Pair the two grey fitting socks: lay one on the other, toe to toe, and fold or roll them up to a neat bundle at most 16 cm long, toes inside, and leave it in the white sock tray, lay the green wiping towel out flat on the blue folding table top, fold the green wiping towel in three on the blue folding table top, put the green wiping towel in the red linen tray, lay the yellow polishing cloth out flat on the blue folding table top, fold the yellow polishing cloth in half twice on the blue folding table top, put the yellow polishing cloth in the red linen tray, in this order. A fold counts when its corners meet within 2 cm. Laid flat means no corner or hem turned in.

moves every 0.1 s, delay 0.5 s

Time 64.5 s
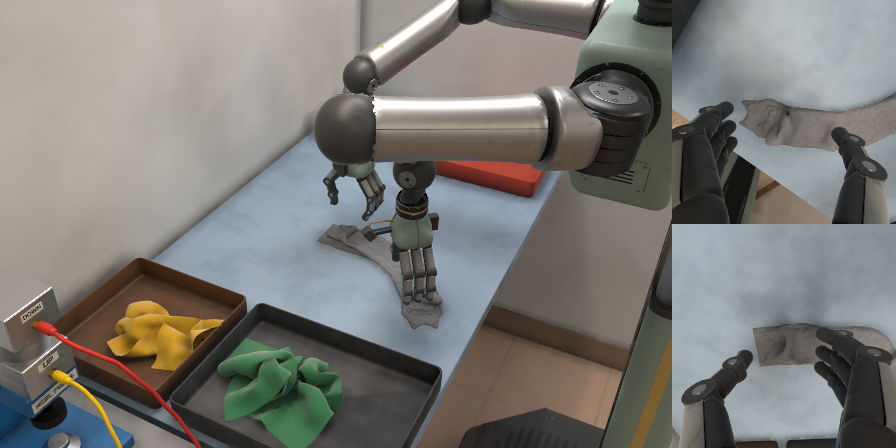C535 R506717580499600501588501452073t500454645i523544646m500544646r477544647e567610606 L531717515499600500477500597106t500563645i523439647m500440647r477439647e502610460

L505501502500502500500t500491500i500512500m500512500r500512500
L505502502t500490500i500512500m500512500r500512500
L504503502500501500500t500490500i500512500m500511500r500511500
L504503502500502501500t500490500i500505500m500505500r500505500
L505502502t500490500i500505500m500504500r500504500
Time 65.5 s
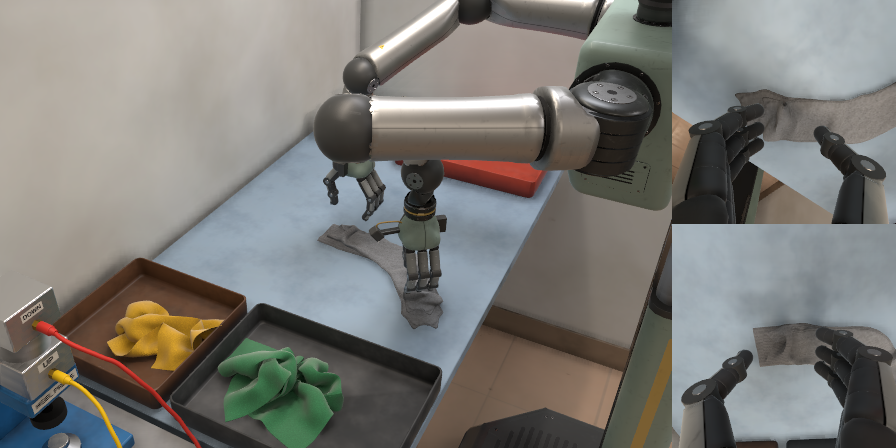C535 R506717580499600501588501452073t500454645i523544646m500544646r477544647e567610606 L535720518499600500482500598053t500541645i523470647m500470647r477470647e502613465

L503504501500502500500t500495500i500502500m500501500r500502500
L502504501500502500500t500484496i500507498m500507498r500507498
L502504501t500499500i500499500m500499500r500499500
L502504500500501501500t500501500
L502504500
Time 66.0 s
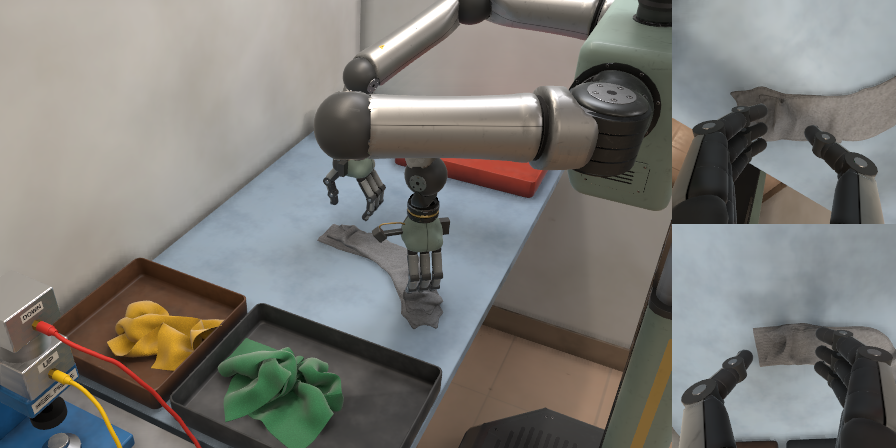C535 R506717580499600501588501452073t500454645i523544646m500544646r477544647e567610606 L537722518500600500486500599042t500533645i523473646m500473646r477473646e502613467

L501504500500501500500t500503501
L501504500
L501504500
L501503500
L501502500
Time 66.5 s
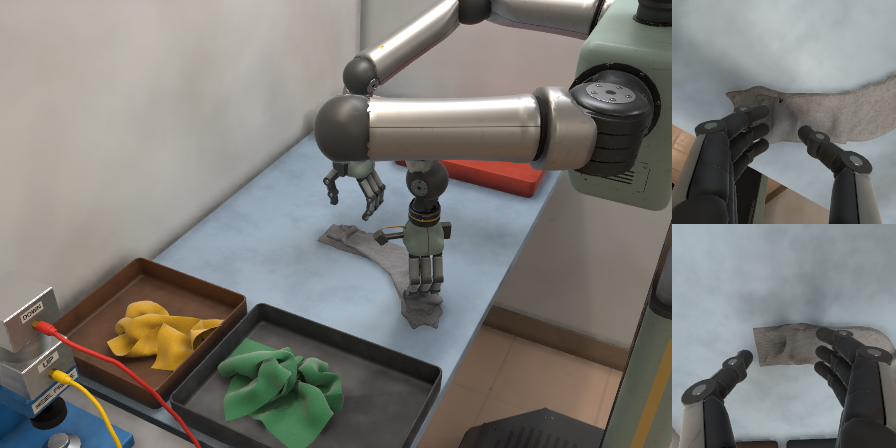C535 R506717580499600501588501452073t500454645i523544646m500544646r477544647e567610606 L537724519499600500489500599036t500528644i523474646m500474646r477473646e502615468

L501501501
hold
hold
hold
L501501500
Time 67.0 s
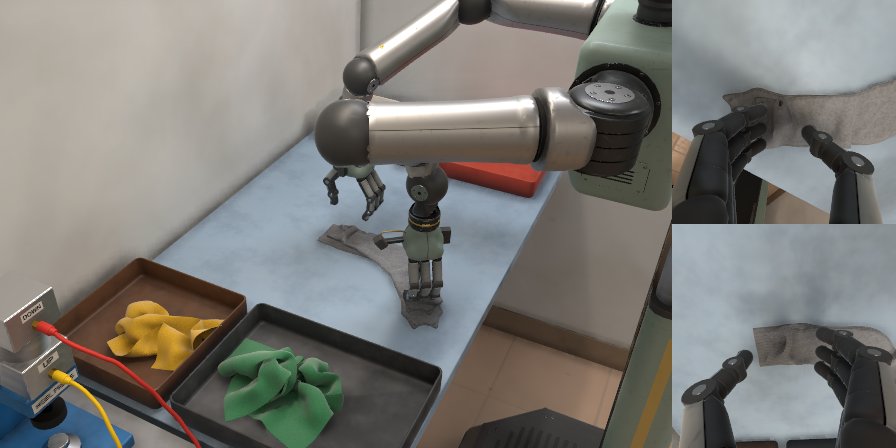C535 R506717580499600501588501452073t500454645i523544646m500544646r477544647e567610606 L537727519499600500489500599040t500530645i523472647m500472647r477472647e502617468

L501503499
L501505499
L501507499
L501508499
L501507500
L501506500
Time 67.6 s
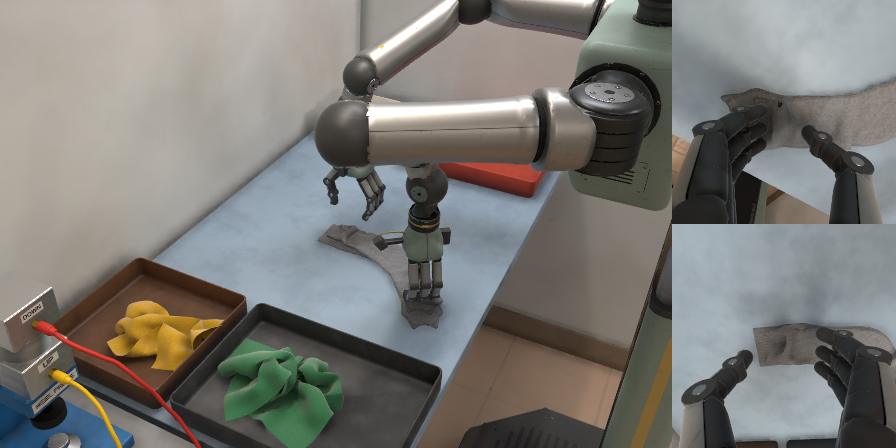C535 R506717580499600501588501452073t500454645i523544646m500544646r477544647e567610606 L537727519499600500489500599040t500530645i523472647m500472647r477472647e502617468

L501505500
L501503500
hold
L501501500
hold
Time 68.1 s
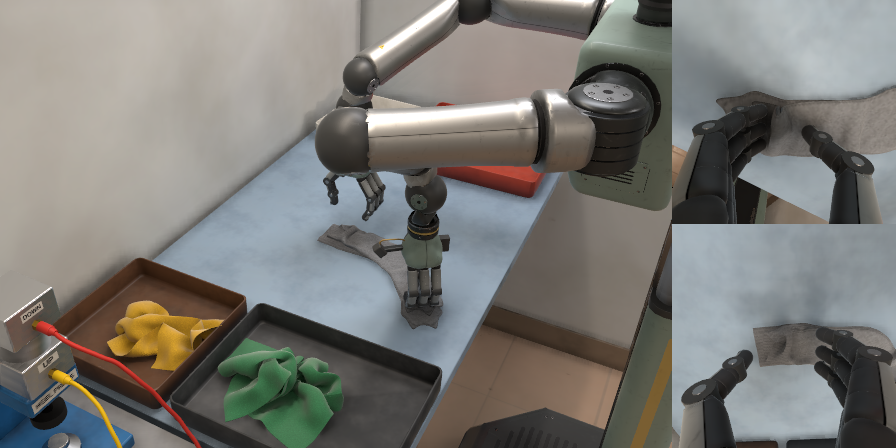C535 R506717580499600501588501452073t500454645i523544646m500544646r477544647e567610606 L537731519499600500489500599040t500530645i523472647m500472647r477472647e503620468

L501500500i500499500m500499500
hold
hold
L501501499t500503500i500496500m500496500r500496500
L501500497t500507500i500491500m500492500r500491500
L501500495t500512500i500487500m500487500r500487500
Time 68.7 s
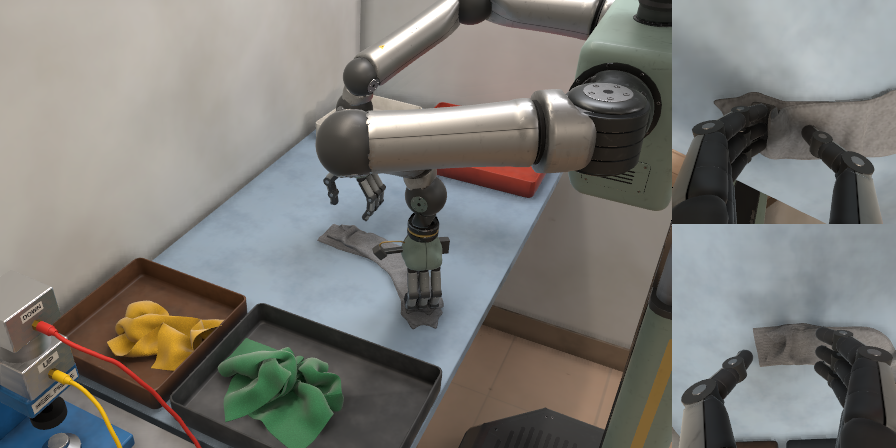C535 R506717580499600501588501452073t500454645i523544646m500544646r477544647e567611606 L537732518499600500489500599040t500530645i523472646m500472646r477472646e503621468

L502501494t500517500i500483500m500483500r500483500
L502500494t500520499i500481499m500481499r500480499
L502500494t500519499i500482499m500482499r500481499
L502500494t500515499i500487499m500487499r500485499
L502500495
L502500496t500496501i500503501m500502501r500502501
Lt500478500i500513501m500513501r500513501
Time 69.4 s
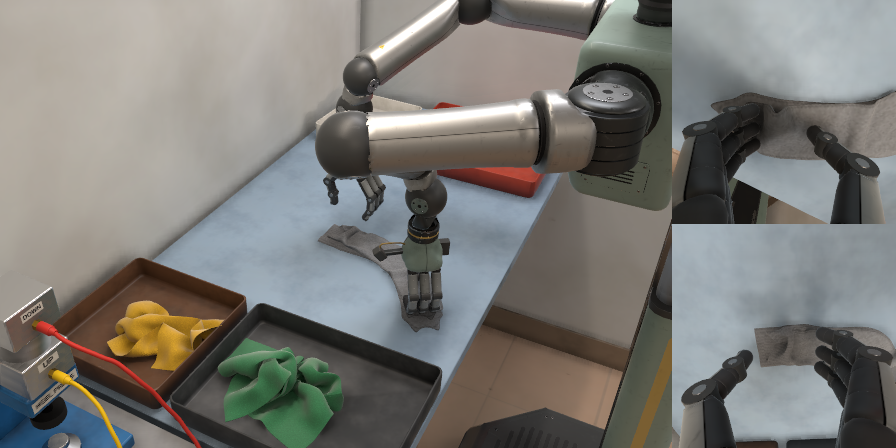C535 R506717580499600501588501452073t500454645i523544646m500544646r477544647e567611606 L537732517499600500489500599064t500541645i523459646m500459646r477460646e502621466

L501500499t500464496i500520500m500521500r500521500
Lt500459491i500523499m500523499r500524498
Lt500471493i500515499r500517499
Lt500478493i500518497m500519497r500519497
Lt500490499i500514499m500514499r500514499
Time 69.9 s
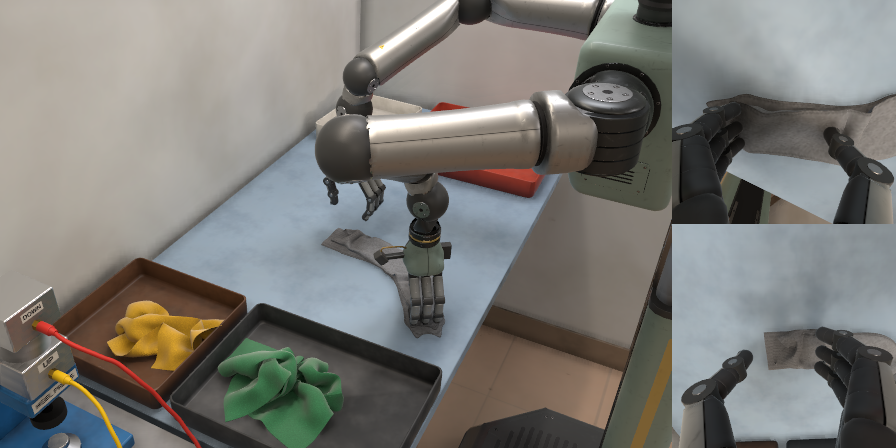C535 R506717580499600501588501452073t500454645i523544646m500544646r477544647e567610606 L537732514499600500489500599090t500554644i523446646m500446646r477447646e502621464

Lt500499502i500509500m500509500r500509500
Lt500506504i500503501m500502501
Lt500507504i500501501m500501501r500501501
Lt500506504i500500501m500500501r500500501
Lt500505503i500499501
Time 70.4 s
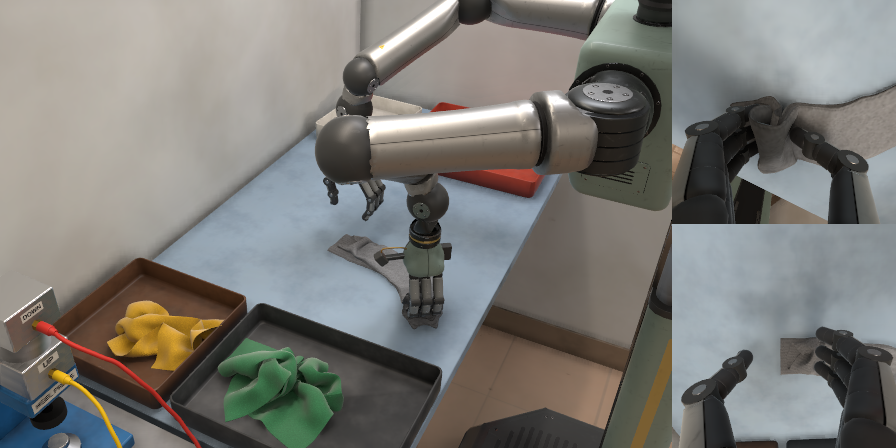C535 R506717580499600501588501452073t500454645i523544646m500544646r477544647e567611606 L537732514499600500489500599020t500511638i523473644m500474644r477475644e503621464

Lm500499501r500499501
hold
Lt500503501
hold
hold
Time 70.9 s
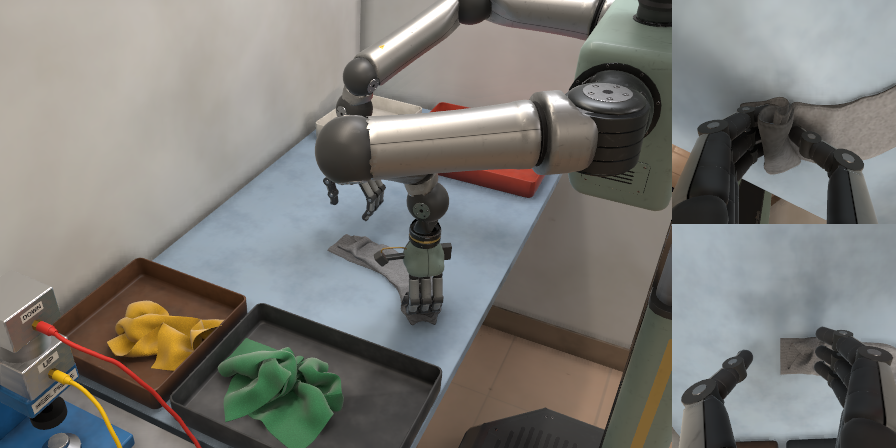C535 R506717580499600501588501452073t500454645i523544646m500544646r477544647e567610606 L537732514499600500489500599019t500516642i523479645m500479645r477481645e502621464

Lt500502501
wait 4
L501496500t500502501i500498501m500498501r500499501
L501493500t500511502i500490502m500490502r500490502
L501489500t500525502i500478502m500478502r500476502
L502485500t500533500i500472500m500472500r500471500
L503483500i500477499m500477499r500475499
L503483500
L504483500m500494499
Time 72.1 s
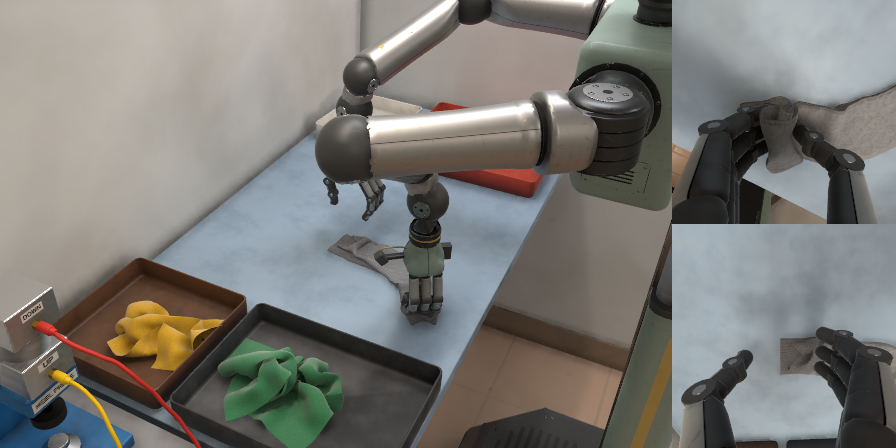C535 R506717580499600501588501452073t500454645i523544646m500544646r477544647e567611606 L537731514499600500489500599025t500520644i523477646m500478647r477480646e502620464

L504483501
L506484501t500502500
L506485500
L508485499
L508484499
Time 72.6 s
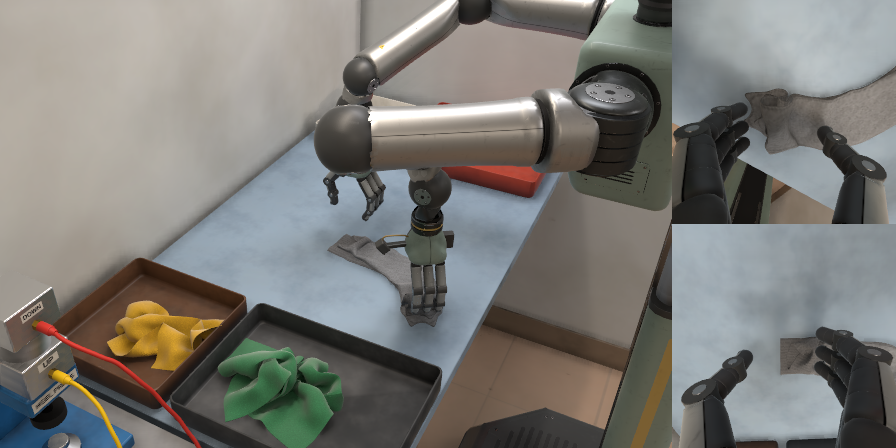C535 R506717580499600501588501452073t500454645i523544646m500544646r477544647e567610606 L538723514499600500489500599086t500552645i523448647m500448647r477448647e502614463

L507487499
L506491499
hold
hold
hold
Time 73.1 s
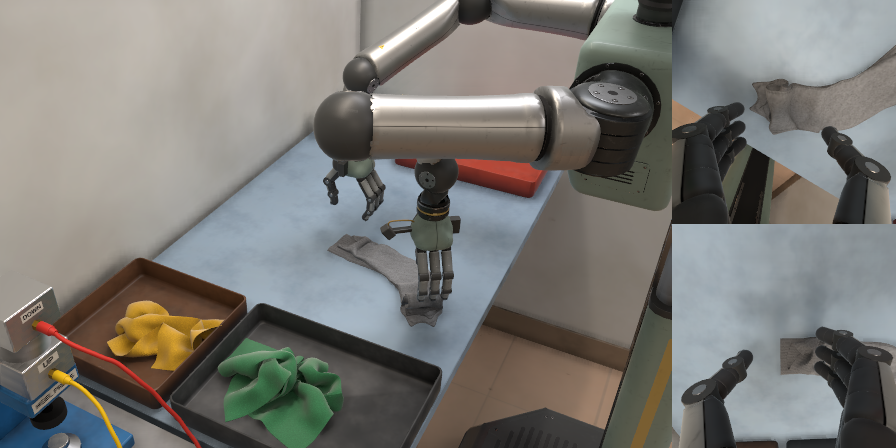C535 R506717580499600501588501452073t500454645i523544646m500544646r477544647e567611606 L541715514499600500489500599089t500554645i523447647m500447647r477447647e502609463

L500501498t500496500i500503500m500503500r500503500
L499503495t500492500i500506500m500506500r500507500
L497505493t500489500i500510500m500509500r500510500
L496507492t500490500i500511500m500511500r500511500e501502490
L495509492i500511500m500511500r500510500
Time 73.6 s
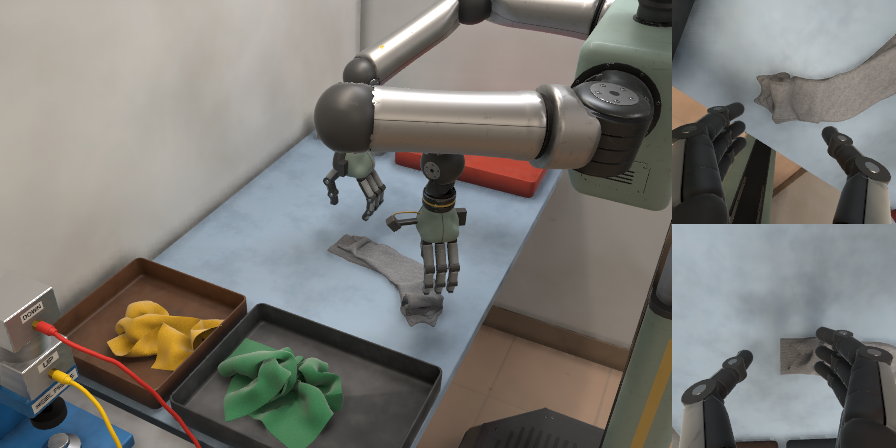C535 R506717580499600501588501452073t500454645i523544646m500544646r477544647e567611606 L542712513499600500489500599090t500554645i523447647m500447647r477447647e502608463

L495509493t500495500i500505500m500505500r500505500
L497510494t500495500i500504500m500505500r500504500
L498513495t500499500i500504500m500505500r500504500
L500514497t500489498i500510499m500510499r500510499
L501514499t500498500i500501500m500501500r500501500
